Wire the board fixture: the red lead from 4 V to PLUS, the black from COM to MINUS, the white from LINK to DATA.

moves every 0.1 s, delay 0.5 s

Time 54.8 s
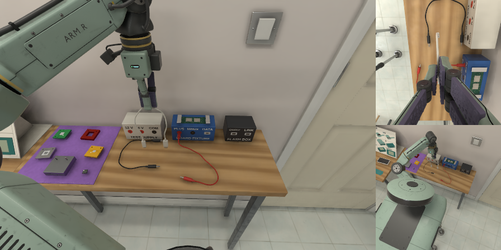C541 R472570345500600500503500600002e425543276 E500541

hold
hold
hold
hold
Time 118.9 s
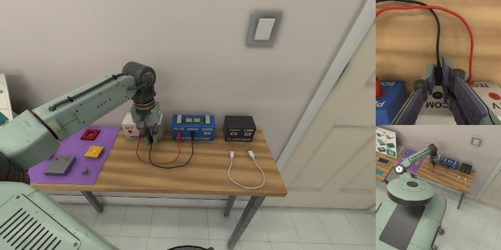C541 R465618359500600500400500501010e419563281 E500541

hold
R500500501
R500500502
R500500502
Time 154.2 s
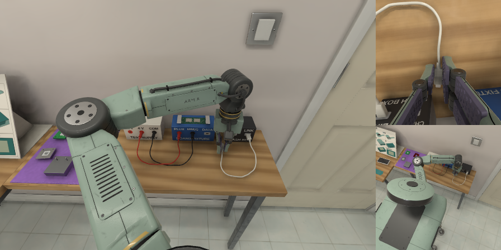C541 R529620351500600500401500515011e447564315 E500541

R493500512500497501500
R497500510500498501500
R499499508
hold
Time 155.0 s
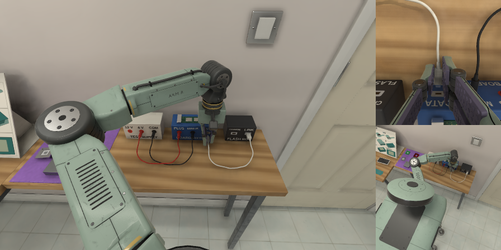C541 R518617358500600500400500502011e442563310 E500541

R500500501
R500499501
R500499501
hold
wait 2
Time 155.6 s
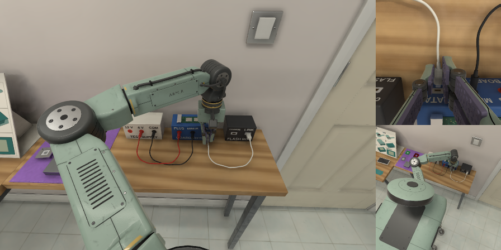C541 R518617359500600500400500502011e442563311 E500541

R501500501
R502499501
Re500496500
hold
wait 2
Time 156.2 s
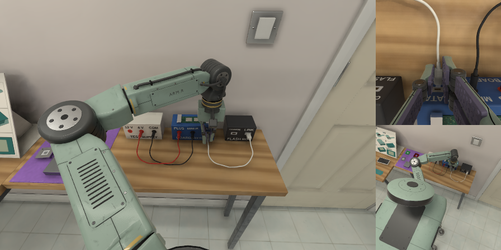C541 R518617360500600500400500502011e442563311 E500541

hold
R500500501
R500500502
R500500503
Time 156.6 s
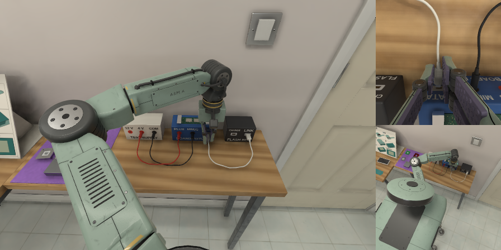C541 R518618360500600500400500502011e443563311 E500541

R500500503
hold
R500501502
hold
R500501503
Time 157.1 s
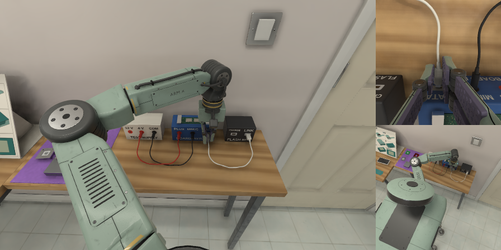C541 R518618361500600500400500502011e443563311 E500541

hold
hold
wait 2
R499501503
R500500503
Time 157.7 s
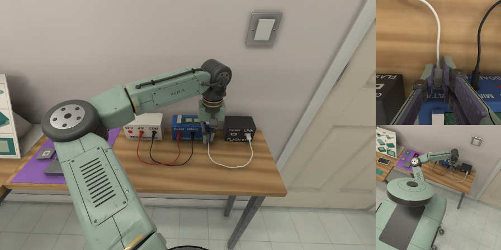C541 R518618361500600499400500502011e443563312 E500541

hold
R501500502
R502501503
hold
R502501503501500499500
R501501502
R500501503501500500500
hold
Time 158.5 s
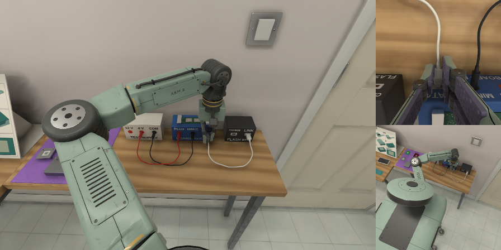C541 R518618361500600499400500502011e443563312 E500541

R500501503501500501500
R499500502501500501500
R500501503
R500502503
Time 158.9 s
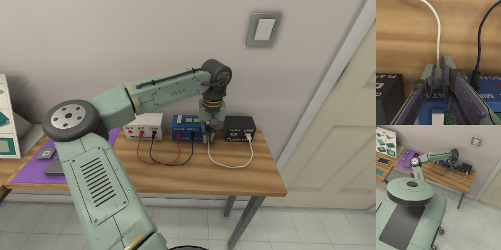C541 R518618361500600499400500501011e443563312 E500541

R499502503
R498502503
hold
hold
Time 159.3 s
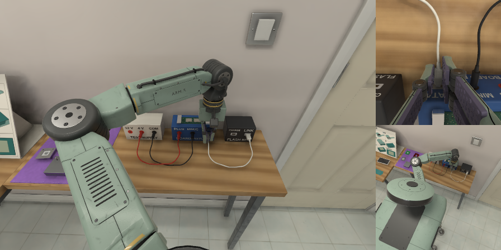C541 R518618361498600500400498502011e444563312 E500541

R499501502
hold
R500501503500500500500
hold
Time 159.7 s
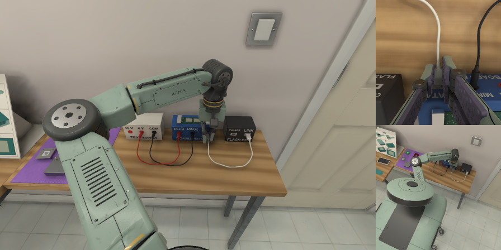C541 R518618361498600500400498502011e444563312 E500541

R500501504500500499500
R500500504
R500500505
hold
R500501505500499500500
R500501505
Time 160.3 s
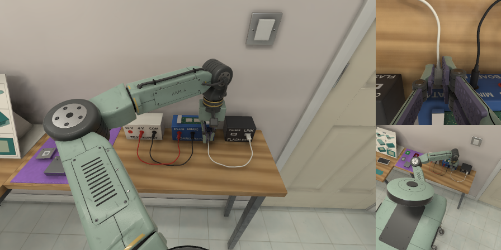C541 R518618361498600499400498502011e444563312 E500541

R500501506500500500500
R500501505500500500500
R500500504500500500500
R499500504500500500500
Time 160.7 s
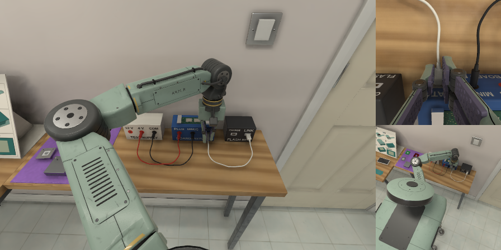C541 R518618362499600498400499502011e444564313 E500541

R499501504499500500500
R500501504
R500501504500499500500
R500501505
